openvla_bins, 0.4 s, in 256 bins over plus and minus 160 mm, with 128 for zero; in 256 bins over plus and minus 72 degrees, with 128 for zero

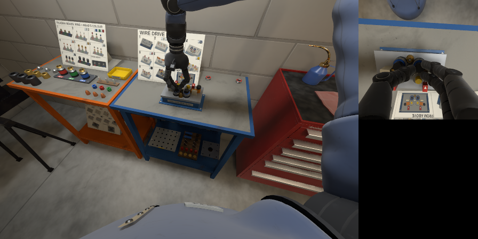R -12 -179 688, 0 63 77, -96 -21 17, 11, tips 0 -18 177, 15 16 178, -15 15 178. Base. Camera 535, 0 -63 -77

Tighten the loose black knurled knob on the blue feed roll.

127 130 126 128 174 182 0 128 129 128 128 128 129 128 128 128 128 128 128
